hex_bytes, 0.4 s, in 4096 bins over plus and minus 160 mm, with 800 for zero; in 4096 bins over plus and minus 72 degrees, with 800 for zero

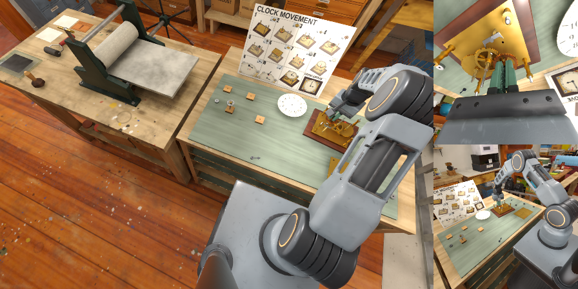R 485 641 444, 0 100 0, -68 0 73, 5. Base. Camera 729, 0 90 44, 100 0 0

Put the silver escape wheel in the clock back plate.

800800800800800800CAA800800800
